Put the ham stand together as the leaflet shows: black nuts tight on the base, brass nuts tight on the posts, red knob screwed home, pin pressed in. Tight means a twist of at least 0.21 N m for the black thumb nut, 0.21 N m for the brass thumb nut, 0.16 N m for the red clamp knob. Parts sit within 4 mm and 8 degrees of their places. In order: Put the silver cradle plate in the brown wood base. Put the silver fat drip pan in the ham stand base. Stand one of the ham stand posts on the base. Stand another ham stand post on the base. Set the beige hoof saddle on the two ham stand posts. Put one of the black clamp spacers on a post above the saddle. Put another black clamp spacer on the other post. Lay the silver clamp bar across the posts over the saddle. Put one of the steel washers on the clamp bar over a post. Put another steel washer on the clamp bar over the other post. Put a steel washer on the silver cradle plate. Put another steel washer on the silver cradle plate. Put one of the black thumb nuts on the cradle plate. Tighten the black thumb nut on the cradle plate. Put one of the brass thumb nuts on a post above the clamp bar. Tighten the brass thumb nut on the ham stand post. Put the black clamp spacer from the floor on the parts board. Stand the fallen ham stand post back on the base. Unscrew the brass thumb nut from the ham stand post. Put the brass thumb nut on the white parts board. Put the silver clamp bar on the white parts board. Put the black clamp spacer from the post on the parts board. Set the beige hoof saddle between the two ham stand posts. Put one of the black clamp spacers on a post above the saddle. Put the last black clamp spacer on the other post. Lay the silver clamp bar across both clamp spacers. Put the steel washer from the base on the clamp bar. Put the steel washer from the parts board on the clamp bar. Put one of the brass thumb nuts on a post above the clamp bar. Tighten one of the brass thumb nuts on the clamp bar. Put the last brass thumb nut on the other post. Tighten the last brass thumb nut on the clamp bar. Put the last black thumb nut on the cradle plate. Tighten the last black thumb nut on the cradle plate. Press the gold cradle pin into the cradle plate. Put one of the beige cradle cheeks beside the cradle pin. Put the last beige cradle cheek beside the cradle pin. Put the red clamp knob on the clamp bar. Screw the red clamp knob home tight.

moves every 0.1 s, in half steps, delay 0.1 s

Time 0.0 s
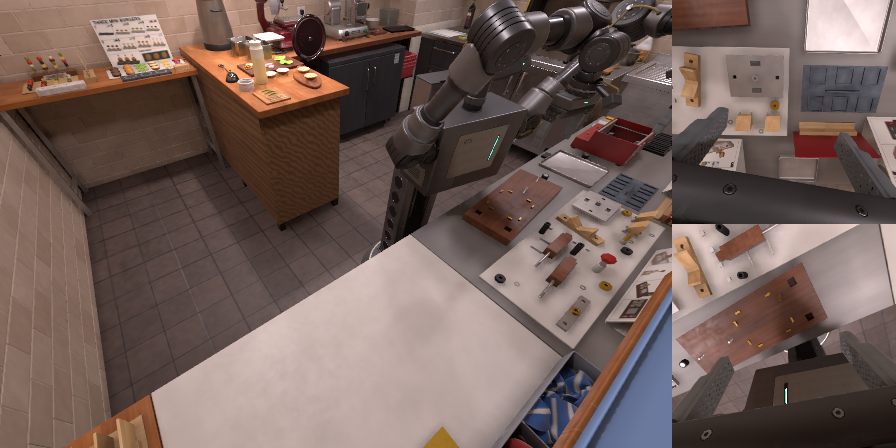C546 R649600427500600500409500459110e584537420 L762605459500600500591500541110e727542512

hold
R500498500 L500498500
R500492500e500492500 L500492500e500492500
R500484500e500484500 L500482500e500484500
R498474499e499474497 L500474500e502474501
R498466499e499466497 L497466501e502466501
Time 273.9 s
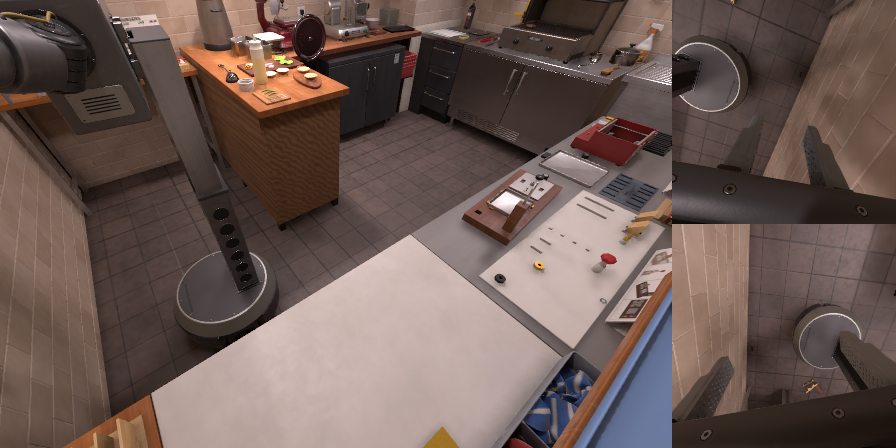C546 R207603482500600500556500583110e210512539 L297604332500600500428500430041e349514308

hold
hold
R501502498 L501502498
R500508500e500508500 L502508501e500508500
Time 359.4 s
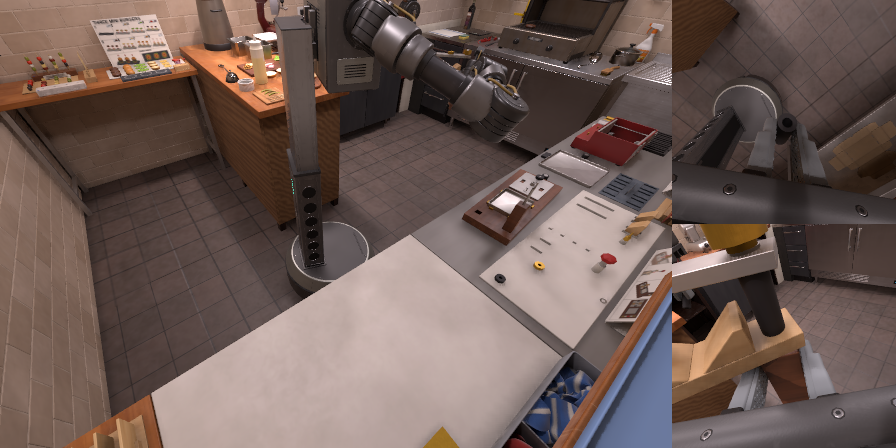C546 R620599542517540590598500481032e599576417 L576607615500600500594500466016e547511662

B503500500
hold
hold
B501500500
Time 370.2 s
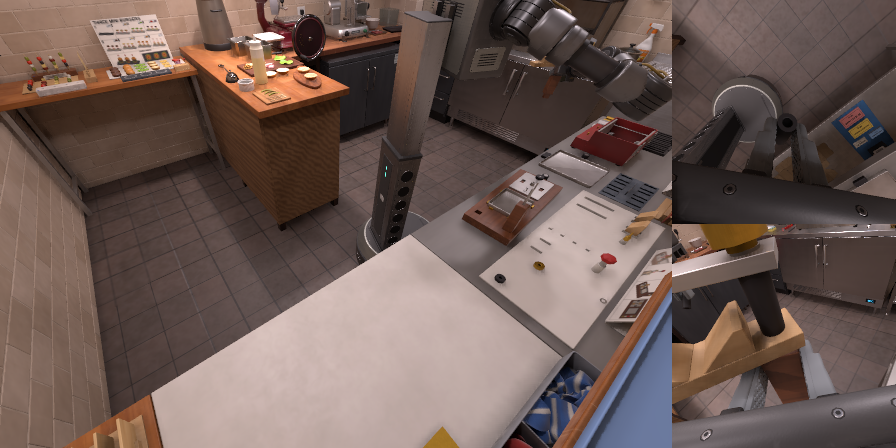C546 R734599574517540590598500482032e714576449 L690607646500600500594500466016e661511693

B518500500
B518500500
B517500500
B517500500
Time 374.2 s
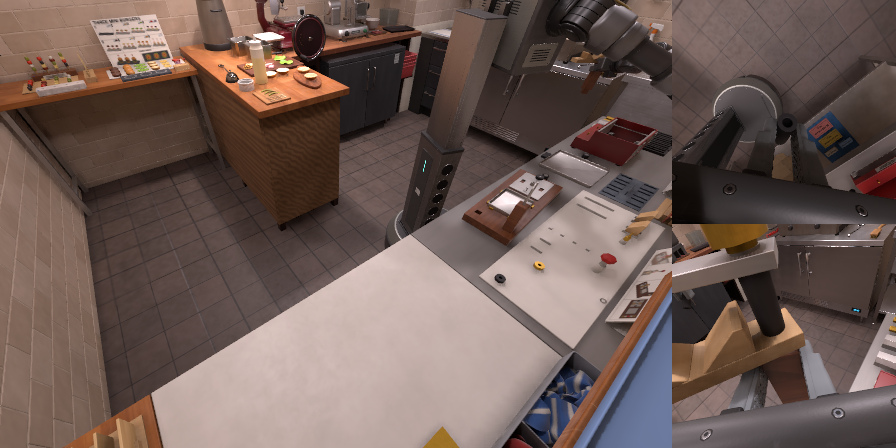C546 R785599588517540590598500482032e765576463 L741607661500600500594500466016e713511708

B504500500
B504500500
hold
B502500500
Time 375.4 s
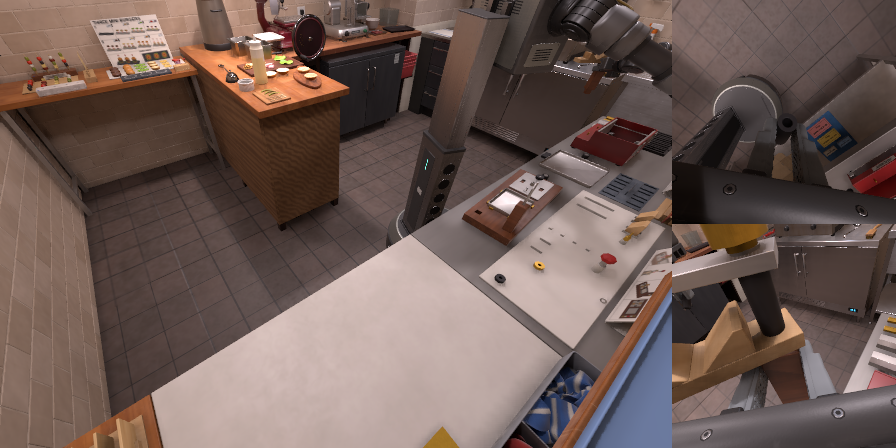C546 R788599586519540590598500479032e765576461 L746607659500600499593500464016e719511707

B500500443
R499498493 B500500450
B500500465
R497496507 B500500485
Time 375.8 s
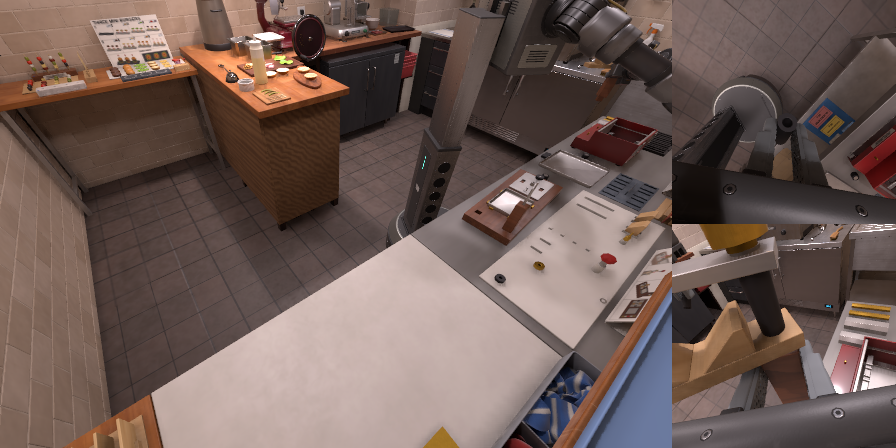C546 R789599564533540586593500464032e746576446 L759607643500600500587500450016e739511696

L496500509 B500500497
B500500499
B500500497
B500500494
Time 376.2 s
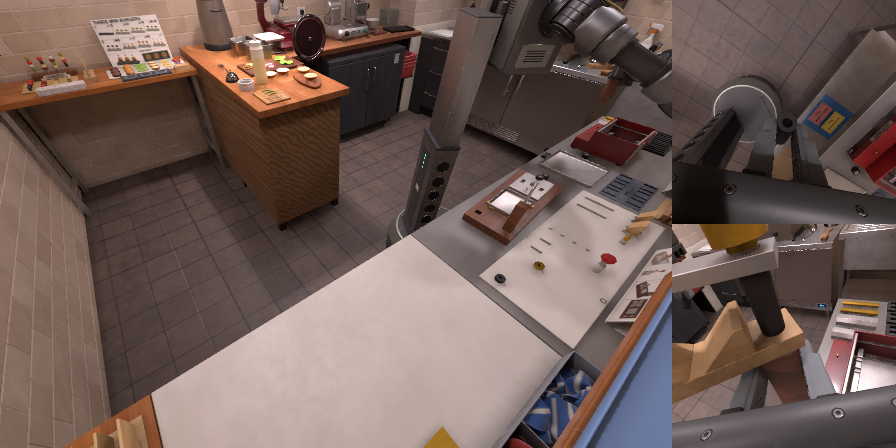C546 R788599562535540585592500461032e742577444 L761607642500600500585500447016e743511693

B500500492
B500500490
B500500489
R498496504 B500500487
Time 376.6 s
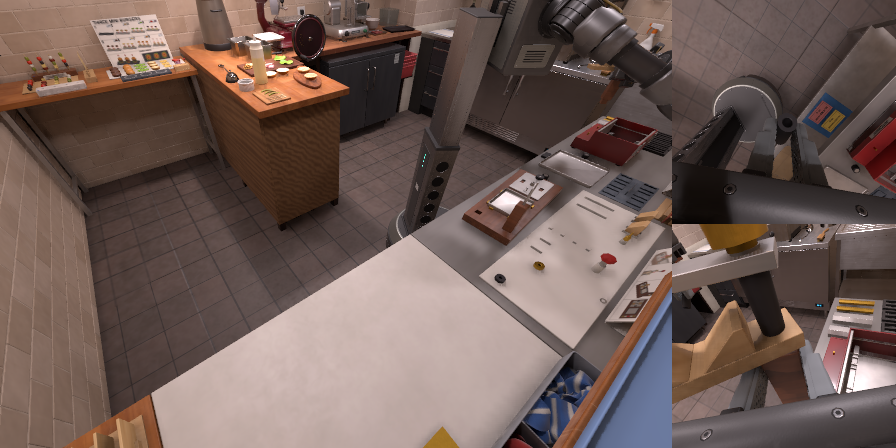C546 R788599558537540584591500459032e740576442 L762607639500600500584500446016e745511692

B500500486
B500500485
B500500484
B500500483
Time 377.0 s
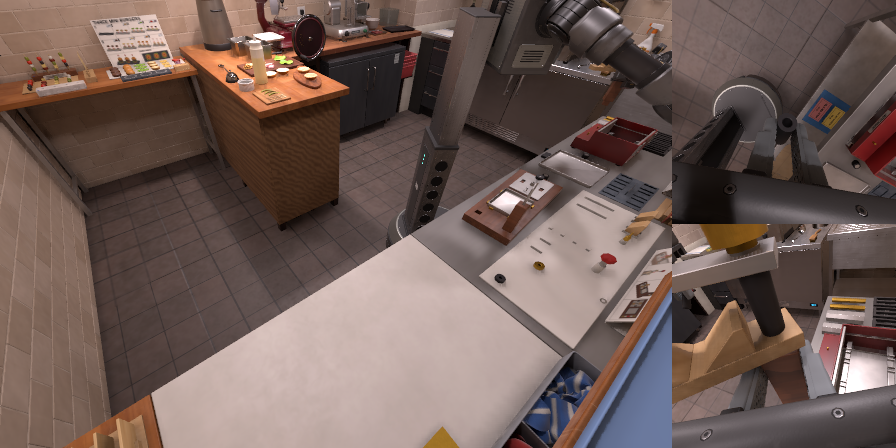C546 R788599554540540582590500456032e735576439 L765607635500600500582500442016e750511688

B500500483
B500500483
B500500482
B500500481
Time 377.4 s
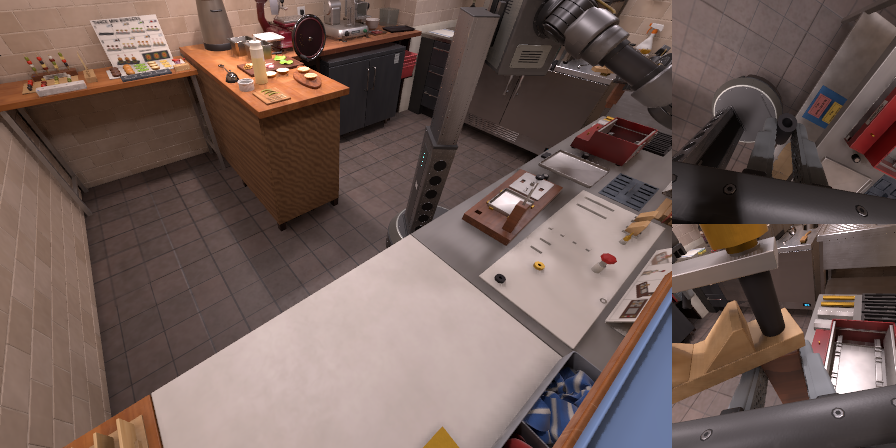C546 R787599547544540580587500452032e728576435 L768607630500600500579500438016e756511684

B500500481
B500500482
B500500482
B500500483
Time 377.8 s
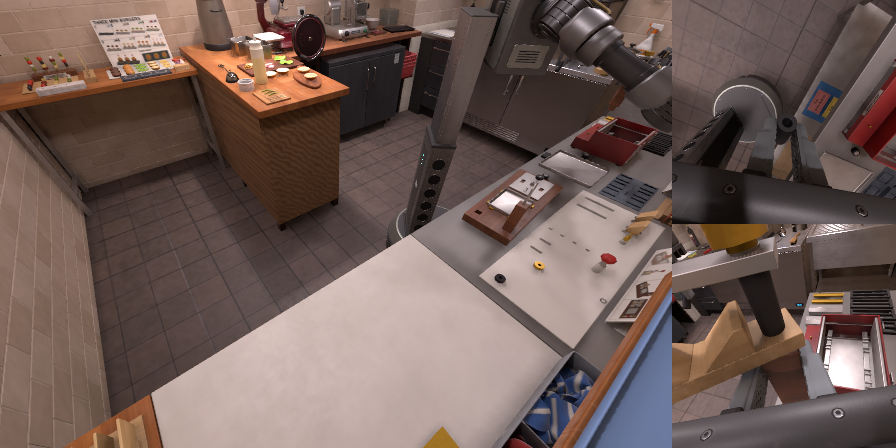C546 R785599540549540578585500447032e721576432 L771607624500600500575500434016e762511678

B500500484
B500500484
B500500485
B500500486
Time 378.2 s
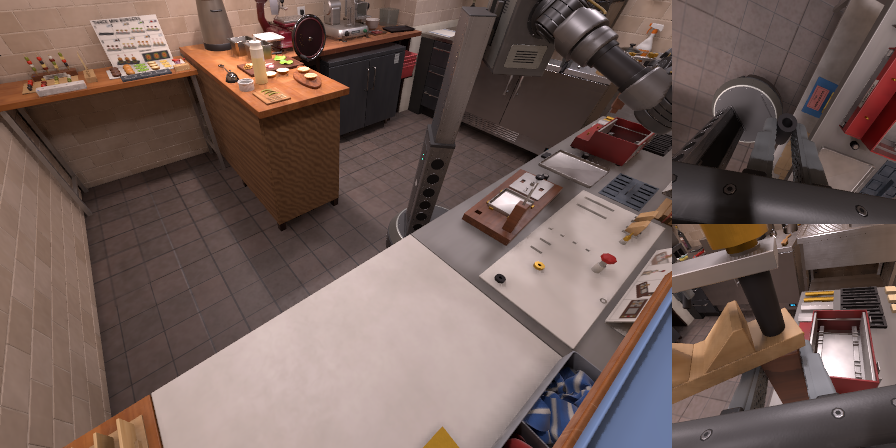C546 R784599535552540575582500443032e714576429 L773607619500600500572500431016e767511673

B500500488
B500500489
B500500491
B500500492
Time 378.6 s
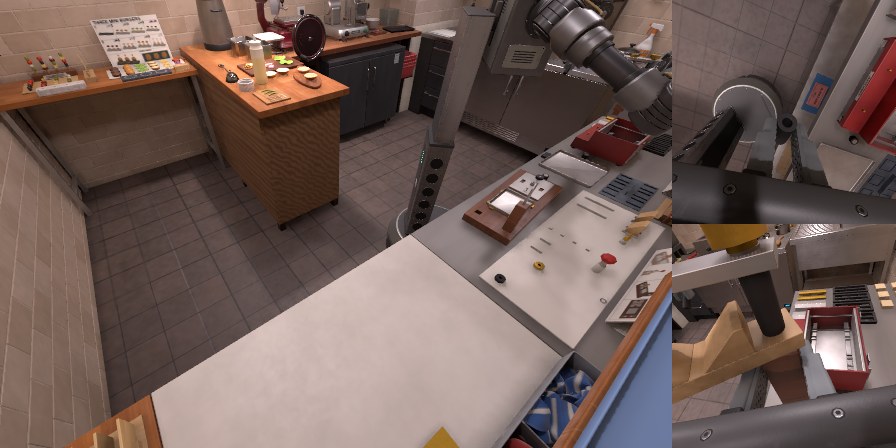C546 R782599530555540573580500440032e709576427 L775607614500600500569500428016e770511669

B500500494
B500500496
hold
B500500499
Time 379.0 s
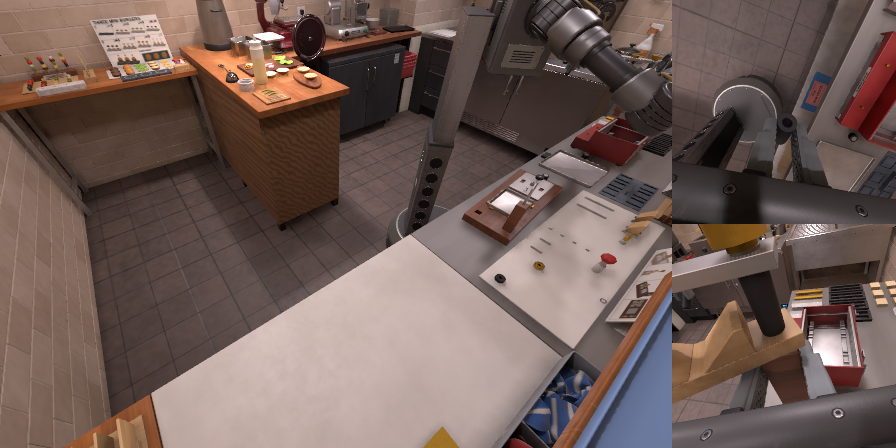C546 R782599528557540572579500438032e706576426 L776607612500600500568500427016e772511667

hold
B500500499
B500500499
B500500498
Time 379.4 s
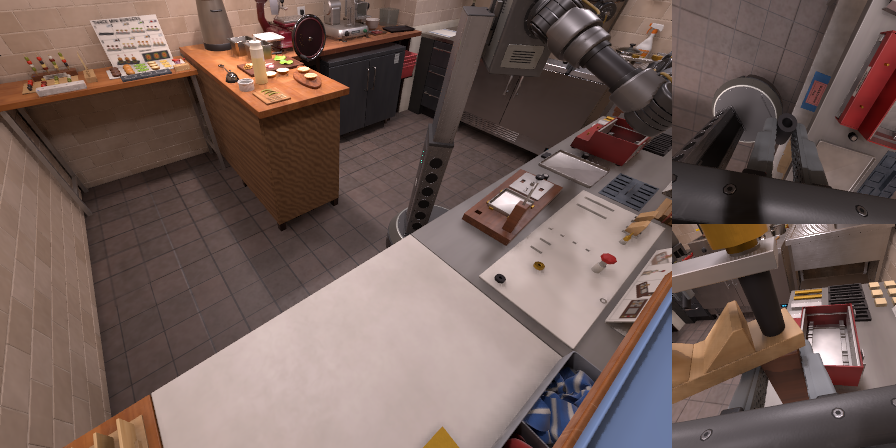C546 R782599527557540572579500438032e706576426 L776607612500600500568500427016e772511667

B500500497
B500500496
B500500495
B500500495
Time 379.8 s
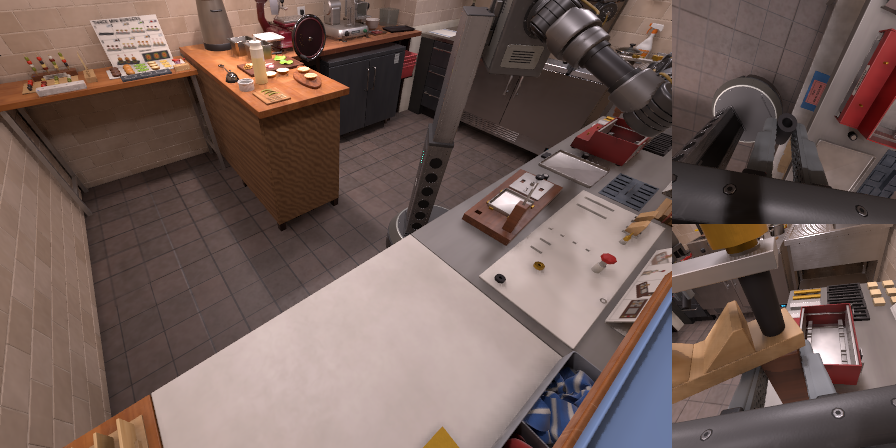C546 R781599526557540572578500438032e705576426 L776607611500600500567500426016e773511666

B500500495
B500500494
B500500494
B500500493
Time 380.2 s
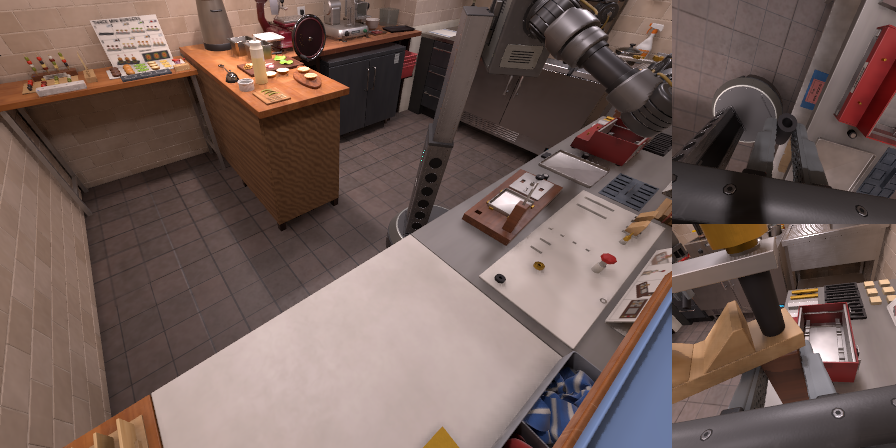C546 R781599525558540571577500436032e702576425 L777607609500600500566500425016e775511664

B500500493
B500500492
B500500492
B500500492
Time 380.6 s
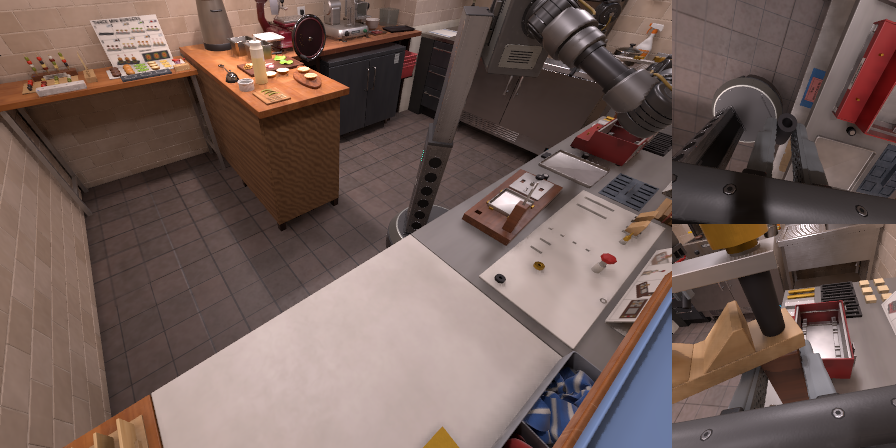C546 R780599522560540570576500435032e700576424 L778607607500600500565500424016e776511662

B500500492
B500500491
B500500491
B500500491
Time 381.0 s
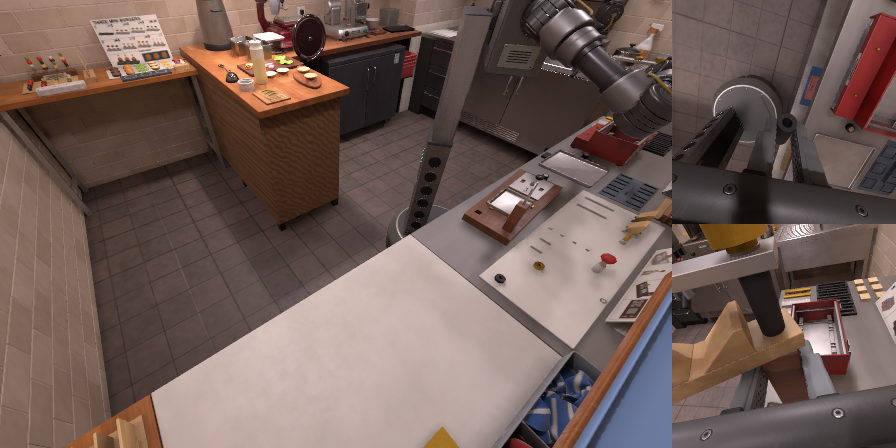C546 R778599519561540568574500433032e696576423 L779607604500600500563500422016e779511659

B500500491
B500500490
B500500490
B500500491
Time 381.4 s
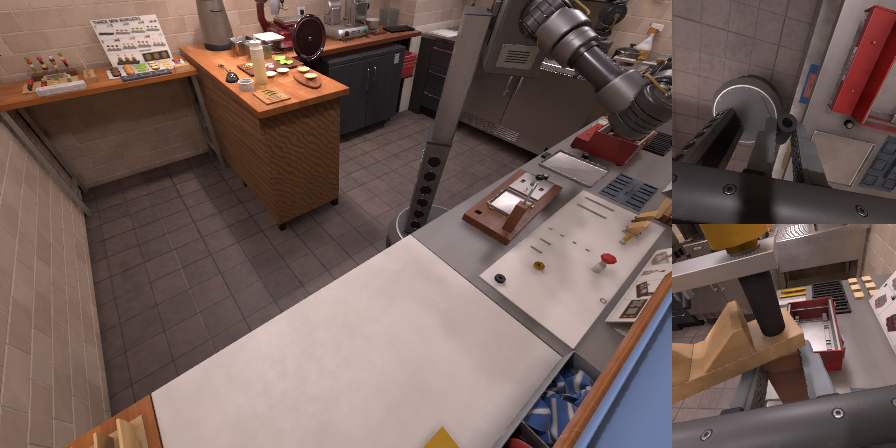C546 R777599516563540566572500431032e692576422 L779607601500600500561500421016e781511656

B500500491
B500500491
B500500491
B500500491
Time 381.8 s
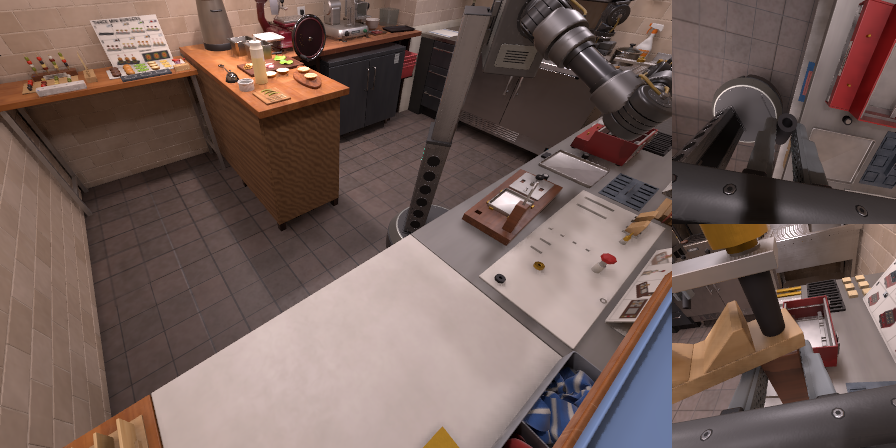C546 R775599513565540565570500429032e688576422 L780607597500600500558500419016e783511652

B500500491
B500500491
B500500492
B500500492
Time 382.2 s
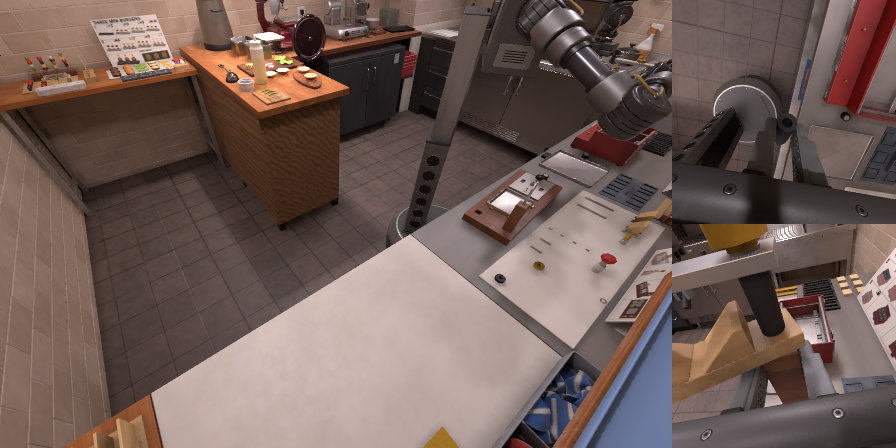C546 R774599510567540563569500427032e684576421 L781607594500600500556500417016e785511649

B500500493
B500500493
B500500494
B500500494
